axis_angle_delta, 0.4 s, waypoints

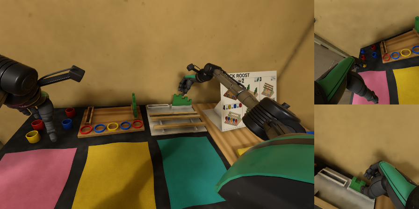R 586 -632 922, 18 24 -95, 90 -44 7, 28, tips 15 25 124, 21 68 125, 4 69 125, -12 69 122, -28 70 109. L 538 -14 1006, 0 0 -100, -100 0 0, 96, tips 15 12 123, 21 -106 124, 4 -106 125, -13 -107 122, -28 -104 102. Base. Head -38 28. Camera 134 -56 1301, 62 -54 -56, -61 -79 9

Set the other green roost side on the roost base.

right position: 0.2 -0.3 -6.1; rotation: -0.46 -0.61 -0.65 0.1; gripper: 2.9; thumb: 0.0 -0.1 0.0; middle: 0.0 -0.1 0.0; ring: 0.0 0.0 0.0; little: 0.0 0.0 0.0
left position: 0.0 0.0 0.0
base: 0.0 0.0 0.0
